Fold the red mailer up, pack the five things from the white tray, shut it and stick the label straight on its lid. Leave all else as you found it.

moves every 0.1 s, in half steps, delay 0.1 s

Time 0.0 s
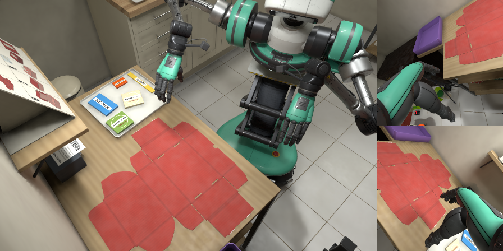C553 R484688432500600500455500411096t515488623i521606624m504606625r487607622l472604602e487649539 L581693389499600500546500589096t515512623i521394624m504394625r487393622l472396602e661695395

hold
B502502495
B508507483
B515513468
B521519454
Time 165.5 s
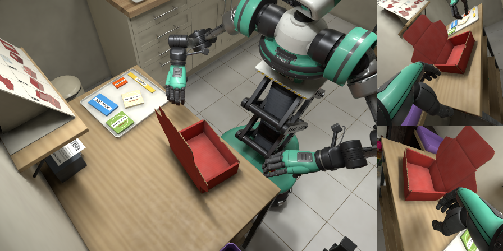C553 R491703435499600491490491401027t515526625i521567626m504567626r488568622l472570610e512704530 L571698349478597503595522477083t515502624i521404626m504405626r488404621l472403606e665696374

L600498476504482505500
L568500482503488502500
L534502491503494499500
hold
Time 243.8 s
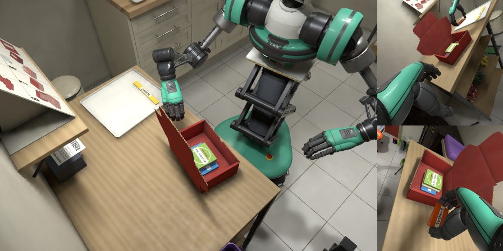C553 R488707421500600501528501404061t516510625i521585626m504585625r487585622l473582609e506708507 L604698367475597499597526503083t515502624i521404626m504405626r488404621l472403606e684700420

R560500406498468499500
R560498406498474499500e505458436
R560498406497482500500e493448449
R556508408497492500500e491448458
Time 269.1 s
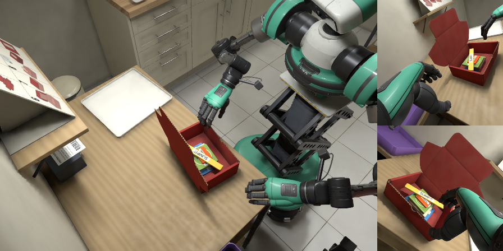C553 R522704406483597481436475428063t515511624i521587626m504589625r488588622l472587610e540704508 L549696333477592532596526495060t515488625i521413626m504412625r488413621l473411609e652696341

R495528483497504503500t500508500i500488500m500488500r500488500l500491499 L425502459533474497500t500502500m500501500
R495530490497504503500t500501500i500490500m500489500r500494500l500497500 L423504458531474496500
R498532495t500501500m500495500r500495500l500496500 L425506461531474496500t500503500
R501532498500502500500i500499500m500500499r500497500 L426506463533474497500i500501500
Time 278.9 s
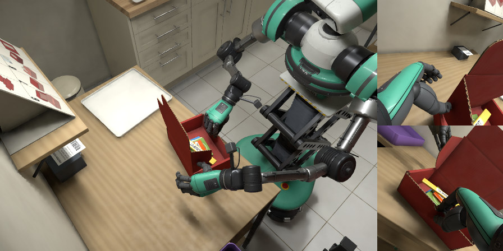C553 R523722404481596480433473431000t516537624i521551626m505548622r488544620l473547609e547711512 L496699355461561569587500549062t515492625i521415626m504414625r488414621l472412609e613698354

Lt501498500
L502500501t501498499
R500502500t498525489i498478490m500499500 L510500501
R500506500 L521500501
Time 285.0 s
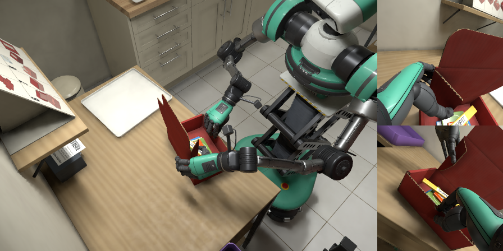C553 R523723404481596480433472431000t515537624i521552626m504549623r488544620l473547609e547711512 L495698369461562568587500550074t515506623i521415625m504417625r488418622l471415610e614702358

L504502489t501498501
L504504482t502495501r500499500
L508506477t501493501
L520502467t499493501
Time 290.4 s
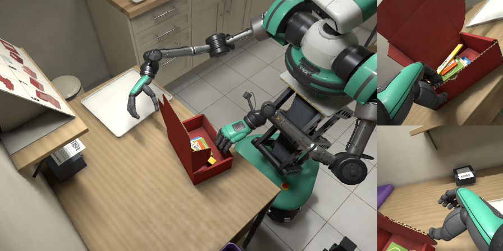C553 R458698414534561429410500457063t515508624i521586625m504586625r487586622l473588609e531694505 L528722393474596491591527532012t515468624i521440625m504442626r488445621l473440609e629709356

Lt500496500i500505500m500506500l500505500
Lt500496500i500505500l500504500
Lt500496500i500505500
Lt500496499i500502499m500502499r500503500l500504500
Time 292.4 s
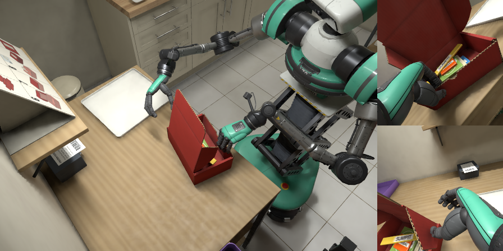C553 R475699416534561429410500457059t513512624i521586625m504586625r487586622l473588609e538699517 L528722393474596491591528531000t516461623i520449625m504450625r488451622l472451609e630709356

R520498467t504493500 L499510502i494515492r501505497l501501499
R514496465t504494500
R508496465
R502498463
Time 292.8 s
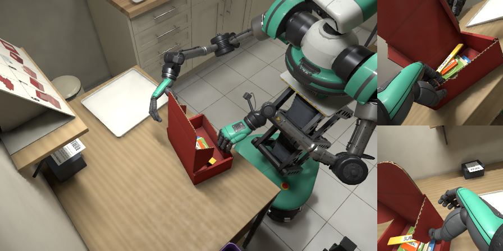C553 R479698408534561429410500457066t515505624i521586625m504586625r487586622l473588609e537700513 L528722392474596491591528532000t517462624i527449625m504451625r488452621l473451609e630709356

R499498461t503500501 Li493516492m501507497r501504498l500501500
R494498464
R490500469t502502501
R492500480t502503500 Lt502474488i498517492m501509495l501502499
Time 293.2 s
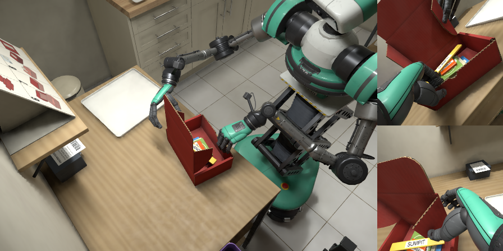C553 R479698402534561429410500456067t516504625i521586625m504586625r487586622l473588609e536700508 L528722393474596491591528532000t516460623i521448625m504450626r488451621l473451609e630709356

Rt501504500
Lt502475488i498518491l499500500
Rt500504500 Li495519490
Rt499500500i500498500m500498500r500498500l500498500
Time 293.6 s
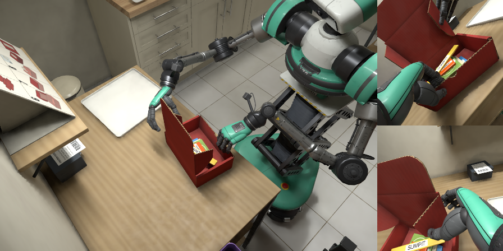C553 R478698399534561429410500456065t517506625i521586625m504586625r487586622l473588609e535699505 L528722392474596491590528532000t517460623i524447626m505450625r488452621l473452608e630709356

R500500494500496500500i500492500m500492500r500492500l500493500 Li498518491l501501500
R503498486500492500500t499499500i500488500m500488500r500488500l500489500 Li500517492l501501500
R506498483500492500500t499500500i500488500m500488500r500488500l500489500
R506498483500492500500i500488500m500488500r500488500l500489500
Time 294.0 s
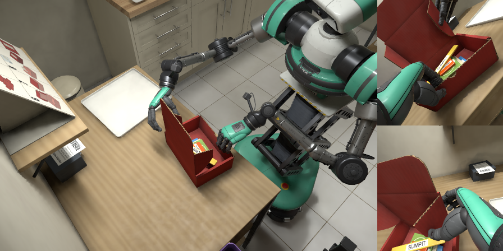C553 R478698398536561430411500454058t515505624i521578625m504578625r487579622l473581609e535699504 L528723393474596491591528532000t517460623i522447625m505450625r488452621l473452609e630709356

R503498486500492500500i500488500m500488500r500487500l500489500
R501498490500494500500i500487500m500488500r500487500l500489500
R502498494t501503500i500497500m500500499r500495500l500494500
Rt502509500i500501499m500503499
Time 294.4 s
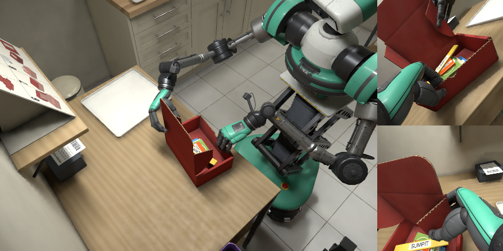C553 R479697395540561432414500449044t513504624i521563626m504563626r487562622l473566610e534698501 L528723393474596491591528532000t517460623i522447625m505450625r488452621l473452609e630709356

hold
Rt502511500i500497499m500497500r500497500l500496500 Lt501476489i498518491
Rt501509500i500495500m500495500r500495500l500495500
Rt501508500i500495500m500495500r500495500l500495500
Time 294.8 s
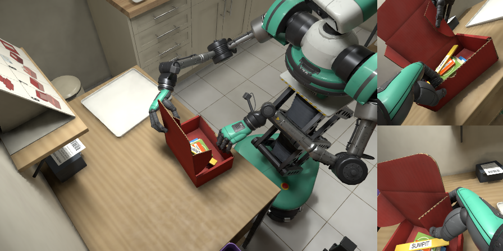C553 R480697395540562432414500449038t514511624i521562625m504565625r487561622l473563610e534698501 L528723393474596491591528532000t517460623i521447625m505450626r488452621l473452609e630709356

Rt501509499i500493499m500495500r501497499l500495500 Li501516493
Rt501511499i500493499m500495500r501497499l500495500
Rt501511498i500492498m500494499r501497499l500496500
Rt501511498i499492498m500494499r500498499l500496500
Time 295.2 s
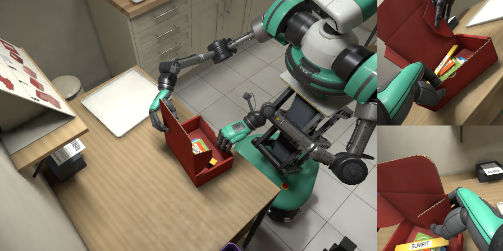C553 R479697395540562432414500449024t515518624i521557625m504558625r488557622l472556610e534698501 L528723393474596491591528532000t516460623i517447625m505450626r488452621l473452609e630709356

Rt500511498i499491498m500495499l500495499
Rt500511498i499491498m500495499r500499500l501495499
Rt500510499i500491498m500495499l501497499
Rt500511498i500491497m500495499l502498499 Lt500477490i503517493l500501500
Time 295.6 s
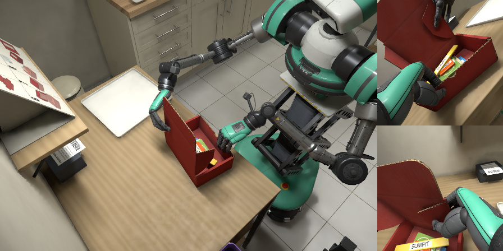C553 R479697395540562432414500449009t515527623i520550624m504552624r488555621l472551609e534698501 L528723393474596491591528532000t516460623i517447625m505450626r488452621l473452609e630709356

Rt500510498i499491497m500495499r500499500
Rt500505499i499496499m500498500l500499500
Rt500500499i500501500m500501500r500501500l499501500
R500500500t500499499i500504500m500503499r500502500l499502500
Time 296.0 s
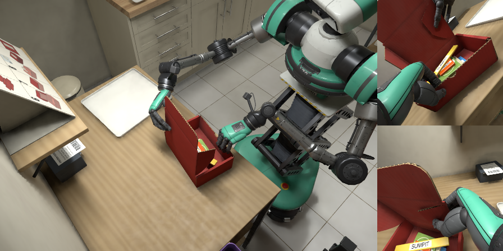C553 R479697395540561432414500449005t515528623i521547625m504549624r488554621l473550609e534698501 L528722393474596491591528532000t516460623i517448625m505450626r488452621l472452609e630709356

Rt500498499i500506501m500503499r500503500
Rt500498500i500502500m500503500r500503500l499503500
Rt501498500i500502499m500503500r500504500l500503500
Rt501492501i500514501m500512501r500511500l499513500
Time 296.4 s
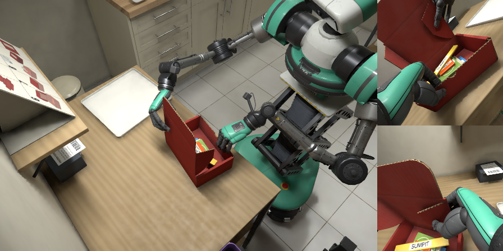C553 R479697395540562432414500449014t514525623i521553625m504553624r488556621l472552609e534698501 L528722393474596491591528532000t516460623i517448625m505450626r488452621l472452609e630709356

Rt501484501i501528501m500522501r500516500l500522500 Lt499477490i503518492l499501499
Rt501478501i500528500m500524501r500519500l501522501
Rt501476499i500519499r500519500l501519501
Rt501482498m500511500l501514500
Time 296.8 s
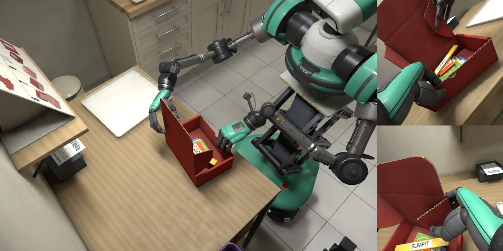C553 R479697395540562432414500449060t515504624i521581626m504577625r488576621l472577610e534698501 L528722393474596491591528532000t516460623i518448625m505450626r488452621l472452609e630709356

Rt502490498
R497500501t503498499m500504500
R494502504t502502500
R490502511t501504501
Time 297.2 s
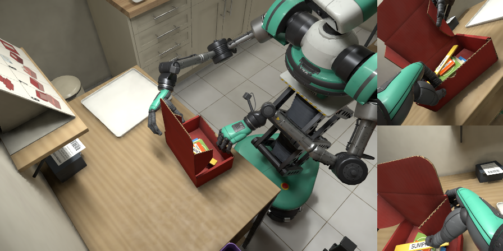C553 R479697395540562432414500449080t517491622i521586625m504585625r488586621l473588610e534698501 L528722393474596491591528532000t516460623i518448625m505450626r488452621l472452609e630709356

R484504516t500506502
R482504528t499507502 Lm500510494l501501500
R482502545t498507501
R478500558t498506501
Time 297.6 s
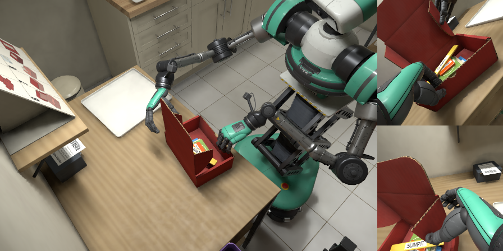C553 R476698400540562432414500449074t517497624i521586625m504585625r488586621l473588610e534698504 L528722393474596491591528532000t516460623i518448625m505450625r488452621l472452609e630709356

R468498561
R474500544t499503500
R487500519t500503500
Rt500503500 Lt498477489r500503498
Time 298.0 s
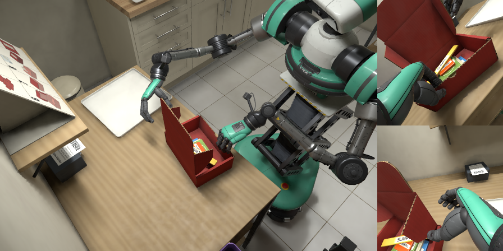C553 R471698411540562432414500449069t515502625i521586625m504585625r488586621l473588610e534697508 L528722393474596491591528532000t516460623i518448625m505450625r488452621l472452609e630709356

Rt500504500
Rt500504500
hold
Lt497478490i501518491
hold
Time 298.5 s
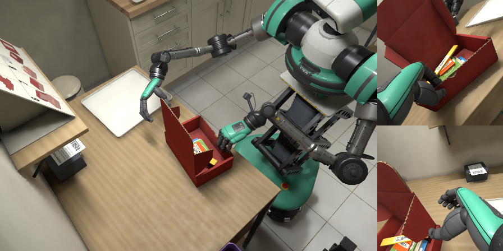C553 R470698411540562432414500449064t515507624i521586625m504585625r488586621l473588610e534697508 L528722393474596491591528532000t516460623i518447625m505450625r488451621l472452609e630709356

R501502498 Li500517492
Li499515493
R500500500 Li497513494
Li495511495l501501499
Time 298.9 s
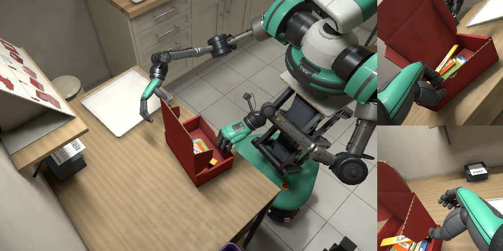C553 R470698411540562432414500449063t515507624i521586625m504585625r488586621l473588610e534697508 L528722392474596491590528532000t517460623i525447626m505450625r488452621l473452609e630709356

R499490504503500503500t500503500i500496500m500497500r500496500l500498500 L501506503t497484494i497508497m500507496r500502499
R493456514515504518500t500509500i500490500m500491500r500491500l500492500 L502502501t500496499i502503499m500503499r500501500l501500500
R488420523525508532500t500512500i500489500m500489500r500490500l500489500 L502496501t501501500i504500500m500500499r501500500l500499500
R488402521528508540500t500505500i500498500m500499500r500495500l499494499 L501488503t501502500i503499500m500499500r500499500l500499500
